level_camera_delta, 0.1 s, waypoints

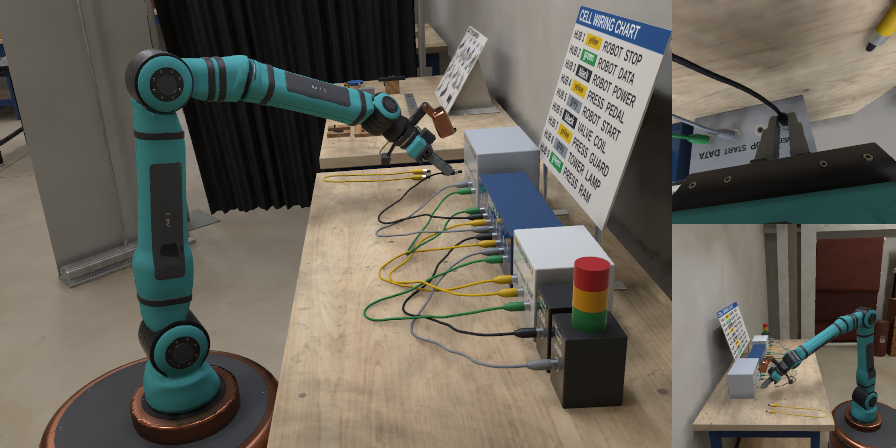R 236 547 1694, 72 69 -2, 3 0 100, 13. Base. Camera 608, -3 37 93, 100 8 0

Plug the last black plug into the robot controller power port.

R509501499500500500487 B500501500
